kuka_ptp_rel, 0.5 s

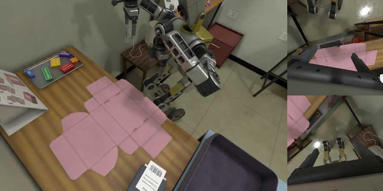R joints 116 27 -75 90 -64 115 -108, 392 -103 1031, 0 0 -100, 0 -100 0, 110. L joints 114 49 -77 110 117 -113 69, 355 195 982, 0 0 -100, 0 100 0, 110. Torso joints 230. Base. Camera 673 663 1500, -30 -50 -82, -92 38 11

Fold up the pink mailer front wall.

R: PTP_REL {A1 -0.12, A2 -0.18, A3 -0.06, A4 -0.28, A5 -0.14, A6 -0.01, A7 -0.16}
L: PTP_REL {A1 -0.10, A2 0.02, A3 -0.05, A4 -0.04, A5 -0.05, A6 0.02, A7 -0.09}
SET_base({forward 14.0, left -0.1, turn_left 2.22})
